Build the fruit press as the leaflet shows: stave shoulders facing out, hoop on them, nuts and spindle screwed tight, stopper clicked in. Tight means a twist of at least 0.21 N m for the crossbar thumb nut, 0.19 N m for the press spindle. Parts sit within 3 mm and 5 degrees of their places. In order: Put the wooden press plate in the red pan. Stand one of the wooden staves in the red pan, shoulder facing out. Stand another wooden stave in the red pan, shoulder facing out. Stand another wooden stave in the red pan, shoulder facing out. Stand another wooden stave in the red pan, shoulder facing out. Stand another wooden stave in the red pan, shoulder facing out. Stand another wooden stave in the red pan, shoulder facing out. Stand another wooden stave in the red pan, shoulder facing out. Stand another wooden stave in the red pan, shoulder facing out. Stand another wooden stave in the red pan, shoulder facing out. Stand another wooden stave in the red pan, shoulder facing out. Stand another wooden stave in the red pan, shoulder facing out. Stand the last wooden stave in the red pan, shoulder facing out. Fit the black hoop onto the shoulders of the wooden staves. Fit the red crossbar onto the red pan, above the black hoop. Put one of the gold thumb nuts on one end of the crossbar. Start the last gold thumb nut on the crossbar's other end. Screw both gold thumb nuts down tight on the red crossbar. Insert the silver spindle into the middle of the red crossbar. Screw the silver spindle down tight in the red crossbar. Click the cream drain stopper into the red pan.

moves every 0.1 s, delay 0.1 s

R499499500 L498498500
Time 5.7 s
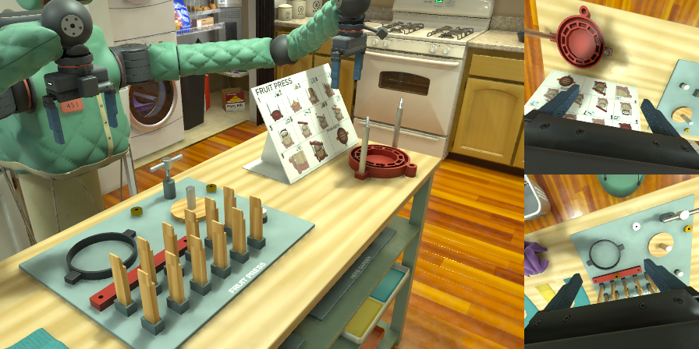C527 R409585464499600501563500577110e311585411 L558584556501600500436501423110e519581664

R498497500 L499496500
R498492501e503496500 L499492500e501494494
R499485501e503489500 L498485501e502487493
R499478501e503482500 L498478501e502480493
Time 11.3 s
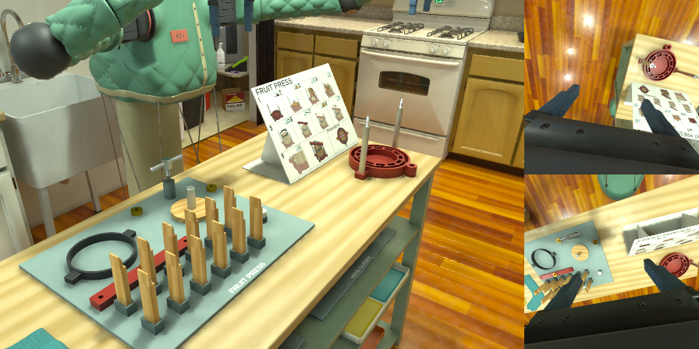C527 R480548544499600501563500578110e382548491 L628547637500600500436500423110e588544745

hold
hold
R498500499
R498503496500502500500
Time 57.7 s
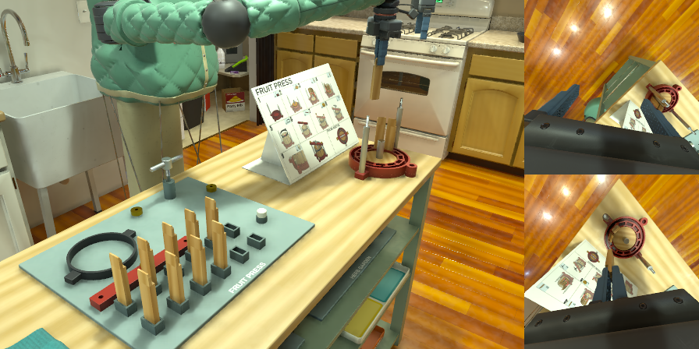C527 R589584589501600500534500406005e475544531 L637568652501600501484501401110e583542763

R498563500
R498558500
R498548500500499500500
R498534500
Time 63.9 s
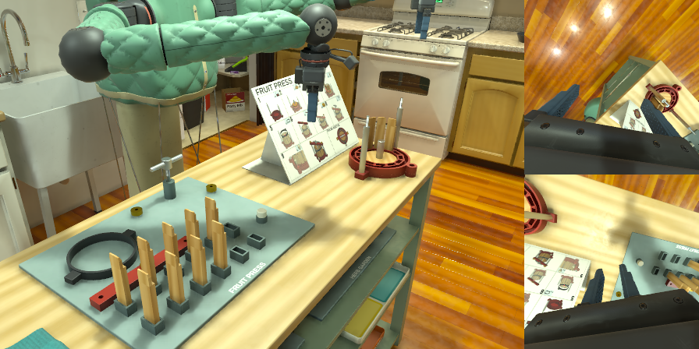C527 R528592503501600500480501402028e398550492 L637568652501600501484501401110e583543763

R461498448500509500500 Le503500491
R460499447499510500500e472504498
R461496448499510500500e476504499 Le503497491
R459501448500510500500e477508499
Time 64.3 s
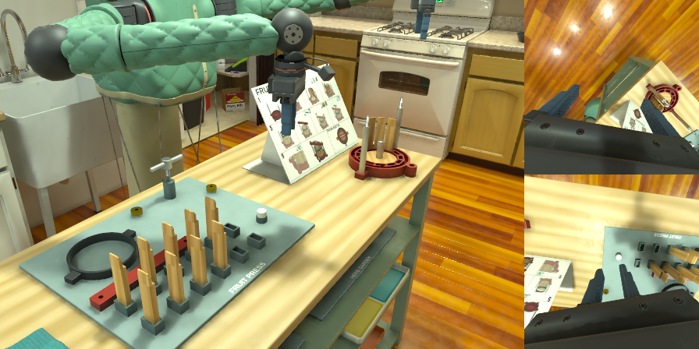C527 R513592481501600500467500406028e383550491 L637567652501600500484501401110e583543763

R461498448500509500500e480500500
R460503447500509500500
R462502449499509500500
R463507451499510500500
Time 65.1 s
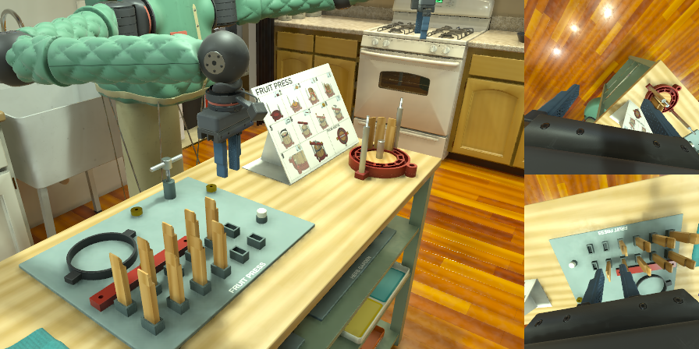C527 R483600439501600500444501417028e365554491 L637567652501600501484501401110e583542763

R492554491e508517499
R498548499
R501535502500500500500
R500520502
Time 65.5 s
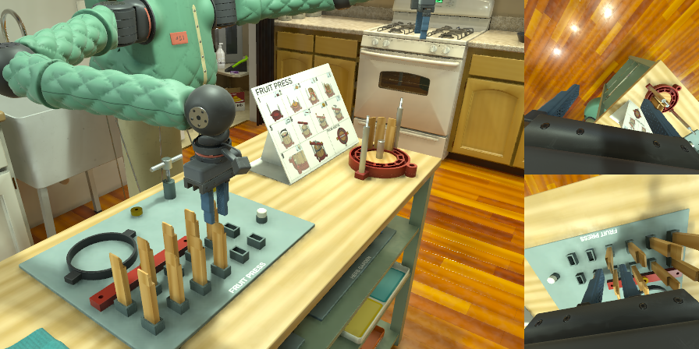C527 R480621434501600500442500419028e364560491 L637567652501600501484501401110e583542763

R500507502
hold
hold
hold
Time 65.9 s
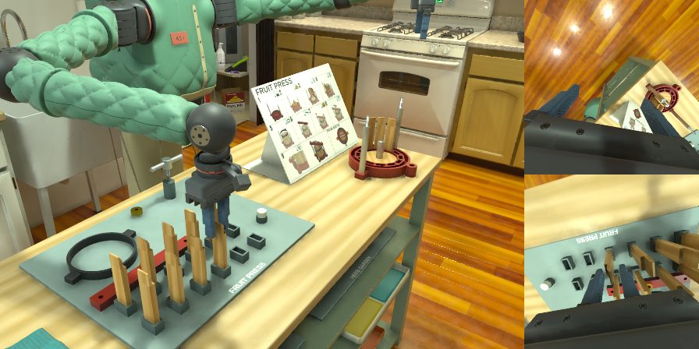C527 R480625435501600500442500419028e364560492 L637567652501600501484501401110e583542763

hold
hold
R501498502
hold
hold
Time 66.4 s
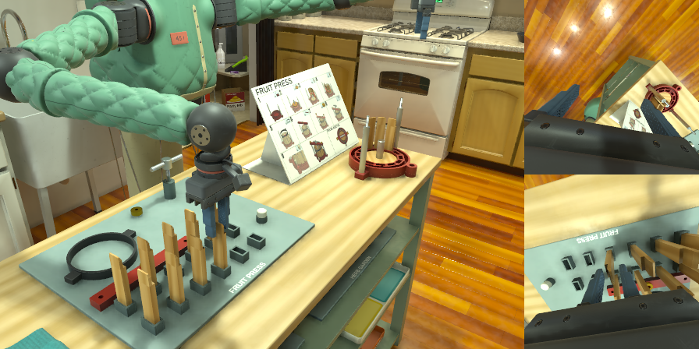C527 R481625435501600500442500419028e365560491 L637567652501600501484501401110e583542763

hold
R499498501500500500472
hold
hold
hold
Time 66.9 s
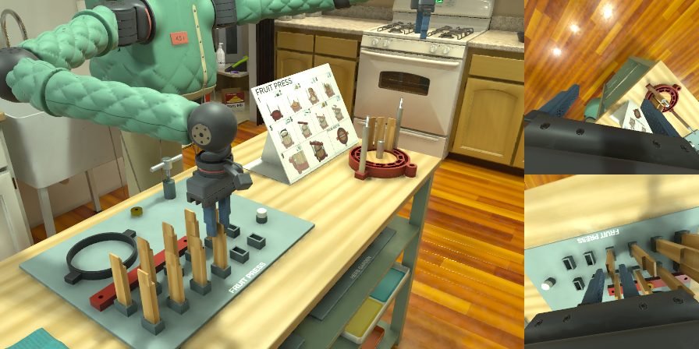C527 R481625435501600500442500419007e365560491 L637567652501600501484501401110e583542763

hold
hold
R500496501
R500486500
R500472500
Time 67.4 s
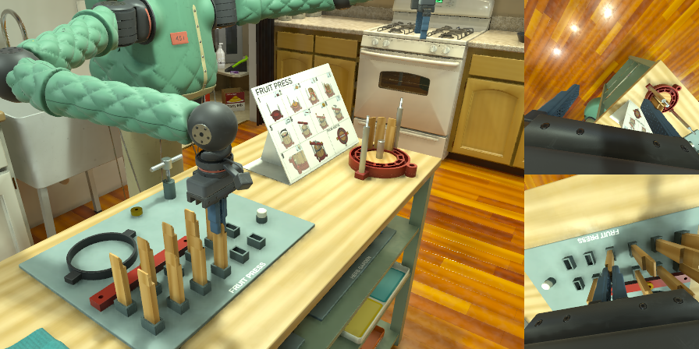C527 R481623435501600500442500419005e365560491 L637567652501600501484501401110e583542763

R499456501
R499444502
R504439509500498500500
R511442518500495500500e518480498
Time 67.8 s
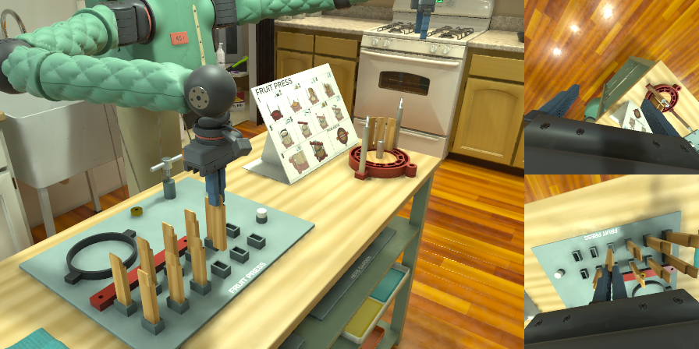C527 R481603436501600500442501418005e364554491 L637567652501600501484501401110e583542763

R522450530500491500500e522482498
R528462540500488500500
R533472548500486501500
R535479551500486500500
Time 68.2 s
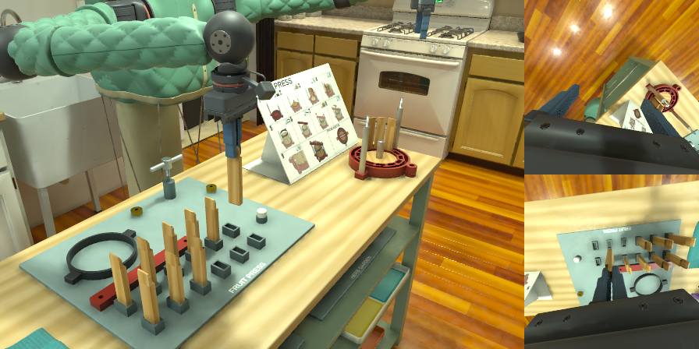C527 R492586451501600499456500410005e370548491 L637567652501600501484501401110e583542763

R536483552500485500500
R535485551500485500500
R536486553500485500500
R535488552501485500500e539495501
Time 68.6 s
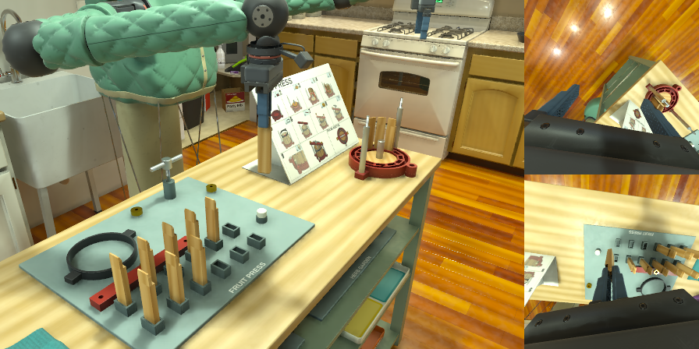C527 R507580473501600499476499403005e381546491 L637567652501600501484501401110e583542763

R536488553501485500500e542495502
R535488552501485500500e543496503
R535488551500485500500e545495505
R535487552500485499500
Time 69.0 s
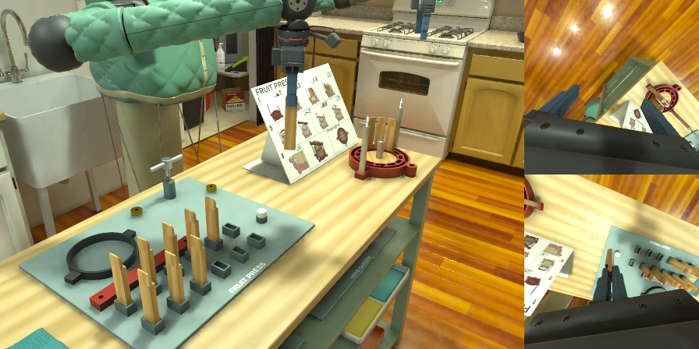C527 R522576495500600500498500400005e395543492 L637567652501600501484501401110e583542763

R535487552500485499500
R535486550501485500500
R535488551500485500500
R535488552500485500500
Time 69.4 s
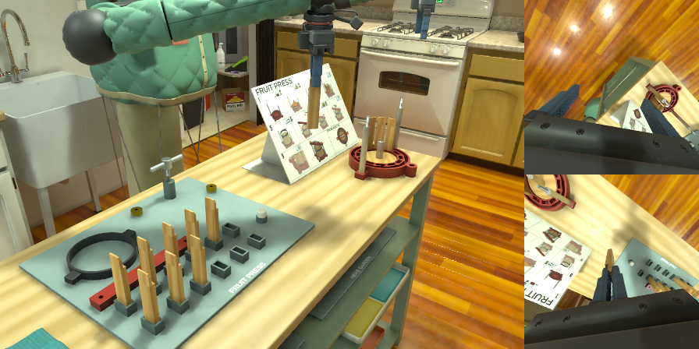C527 R537571517500600500520500402005e413540496 L637567652501600501484501401110e583542763

R534488552500485499500e549494515
R533487551501485499500e549493517
R533487551501485499500
R534487552500485500500
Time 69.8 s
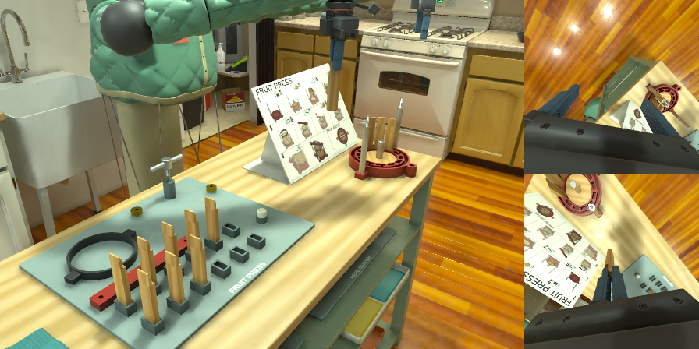C527 R551567538501600501540500408005e430536502 L637568652501600501484501401110e583542763

R535487552500484500500
R535488551500484500500
R534490551500485499500
R534492552500485499500
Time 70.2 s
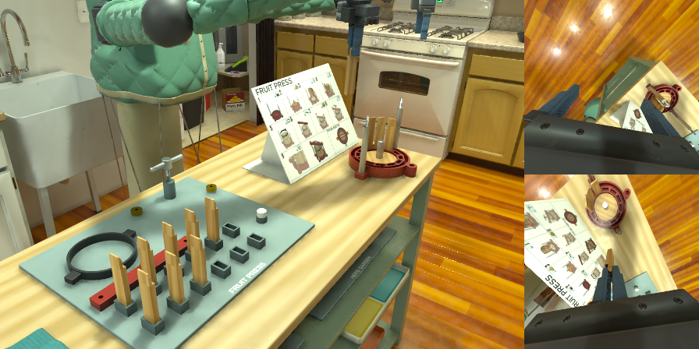C527 R566562560500600501560500420005e450533512 L637568652501600501484501401110e583542763

R534498552500485499500
R533506550500485500500
R526524540500488500500
R519542529500492499500
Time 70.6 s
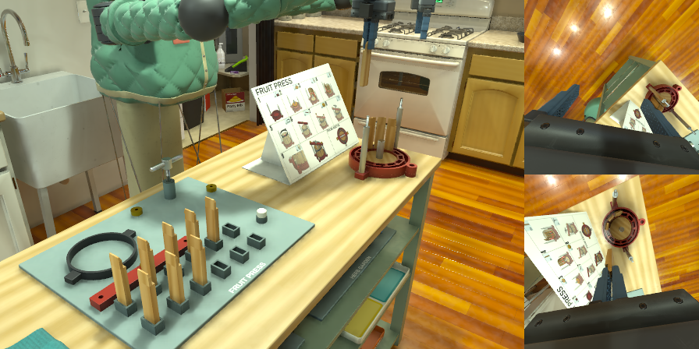C527 R579566581500600500575500434005e467534525 L637568652501600500484501401110e583542763

R509555512501496499500
R502560503
R498562500
R498563501
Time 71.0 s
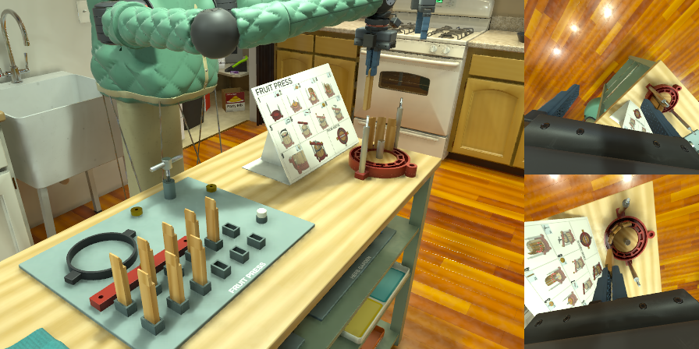C527 R582590584500600501577501436005e469547525 L637567652501600501484501401110e583542763

R498560502
R497555501
R498541500
R498530499
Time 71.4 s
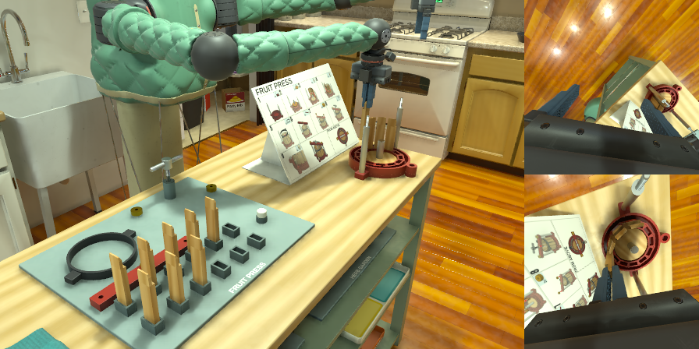C527 R582614585500600501577501436005e468559525 L637568652501600500484501401110e583542763

R499513499
R498503500
hold
hold
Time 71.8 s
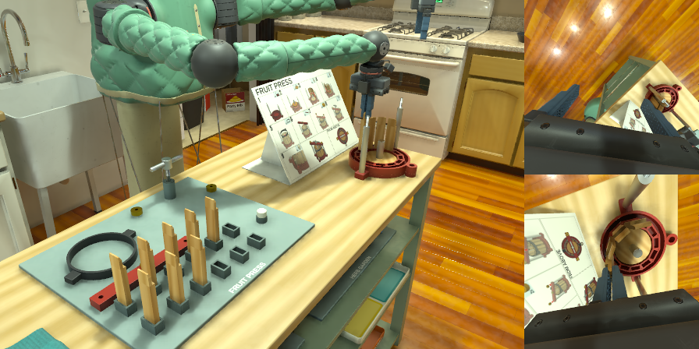C527 R582617584501600501577500436005e468561525 L637567652501600501484501401110e583542763

hold
hold
R498498499
R497498499
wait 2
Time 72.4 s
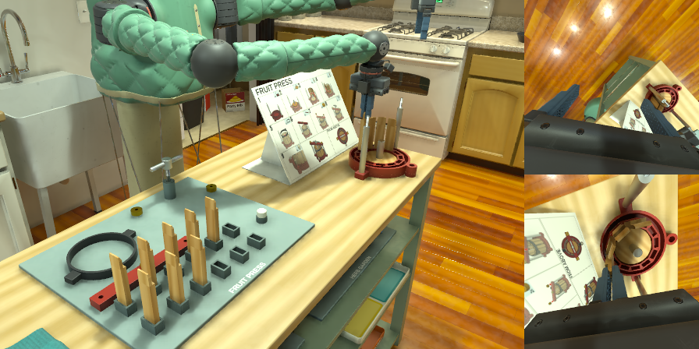C527 R582617584501600501577500436005e468561524 L637568652501600501484501401110e583542763

hold
R498499500
hold
R498500500
R498502500
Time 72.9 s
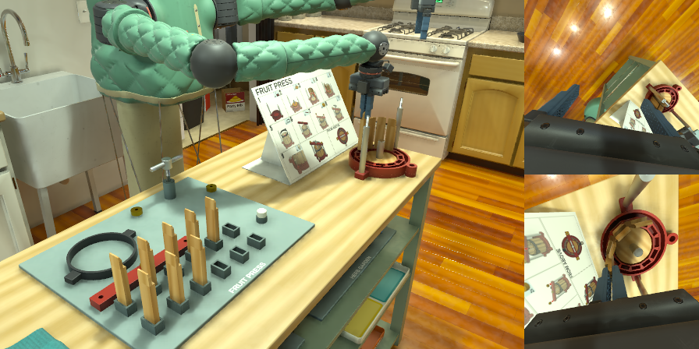C527 R581617584501600501577500436005e468561524 L637568652501600501484501401110e583542763

R498504500
R499504499
R499503499
R499503500
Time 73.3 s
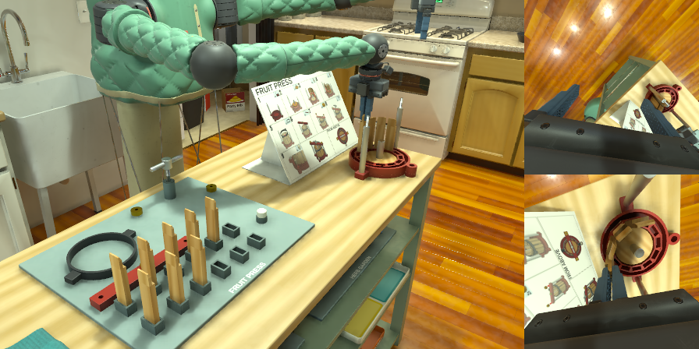C527 R581620584501600501577500436005e468563524 L637568652501600501484501401110e583542763

R498504500
R498504500
R498503500
R499504500
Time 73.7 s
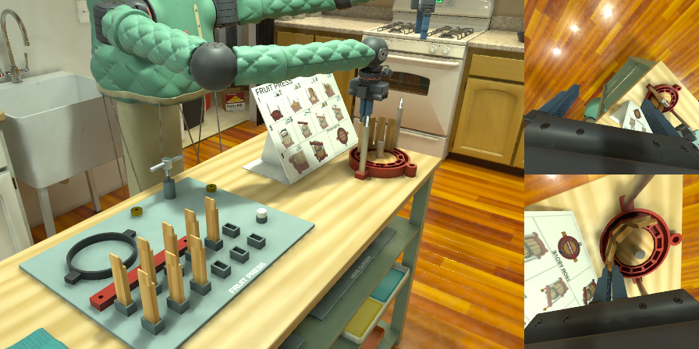C527 R581622584501600501577500436005e468564524 L637568652501600501484501401110e583542763

R499504500
R499504500
R498502500
hold
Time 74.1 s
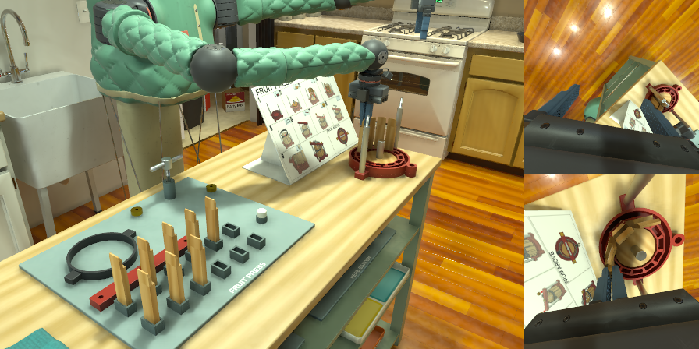C527 R582624584500600501577500436005e468565525 L637568652501600501484501401110e583542763

hold
hold
R499499500500500501523
hold
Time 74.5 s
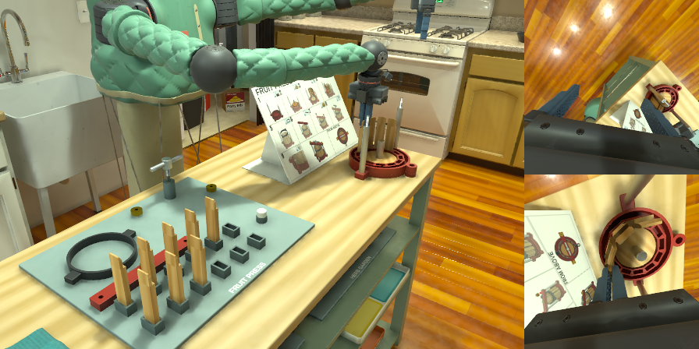C527 R581624584500600501577501436005e468565525 L637568652501600501484501401110e583542763

hold
R498498500
hold
hold
R499491500
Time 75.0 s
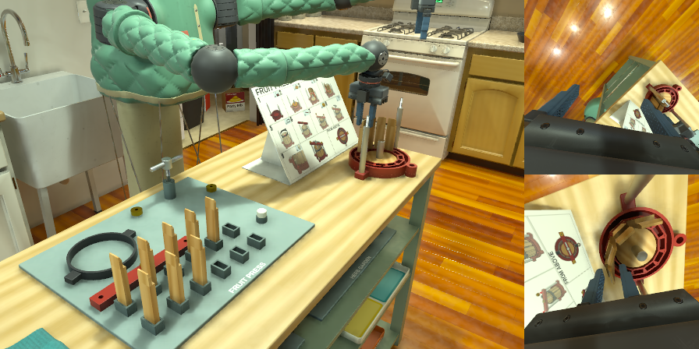C527 R581624584500600501577501436028e468565525 L637568652501600501484501401110e583542763

R499479500
R497463499
R495449497500501500500
R488446488500504500500
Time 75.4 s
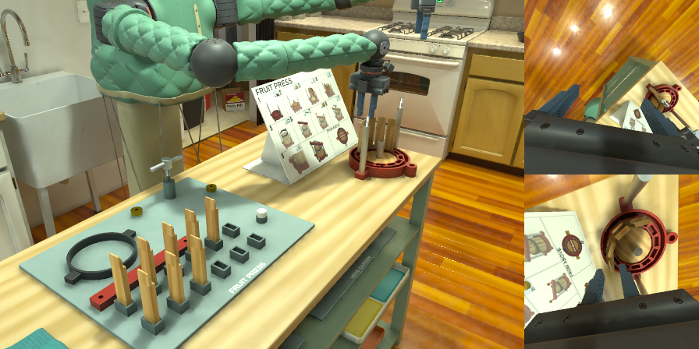C527 R581611583500600501577501436028e468558524 L637568652501600501484501401110e583542763

R476453474500509500500e483478484
R465466461500512500500
R459478455500514500500
R457487452500515500500
